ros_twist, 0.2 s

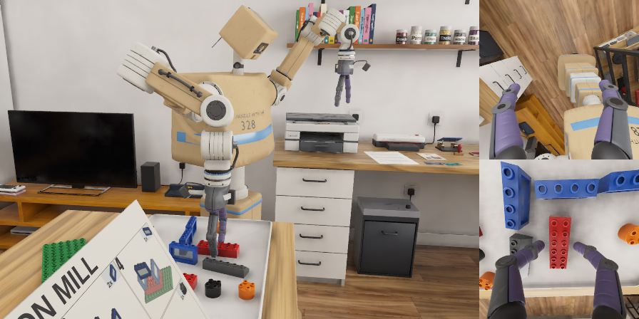R 278 -525 29, 0 1 -100, -32 95 0, 47, tips 0 -32 146, 0 31 147. L 343 222 306, 0 0 -100, 0 -100 0, 126, tips 0 75 146, 0 -74 147. Base. Camera 731 -1225 437, -48 84 -24, 87 50 1

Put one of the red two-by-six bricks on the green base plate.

right_twist: {linear: {x: 0.000, y: 0.000, z: 0.000}, angular: {x: 0.00, y: 0.00, z: 0.00}}
right_gripper: {position: 0.038}
right_thumb: {thumb_x: 0.000, thumb_y: 0.026, thumb_z: 0.000}
right_index: {index_x: 0.000, index_y: -0.026, index_z: 0.002}
left_twist: {linear: {x: 0.000, y: 0.000, z: 0.000}, angular: {x: 0.00, y: 0.00, z: 0.00}}
left_gripper: {position: 0.126}
left_thumb: {thumb_x: 0.000, thumb_y: 0.000, thumb_z: 0.000}
left_index: {index_x: 0.000, index_y: 0.000, index_z: 0.000}
cmd_vel: {linear: {x: 0.000, y: 0.000}, angular: {z: 0.00}}
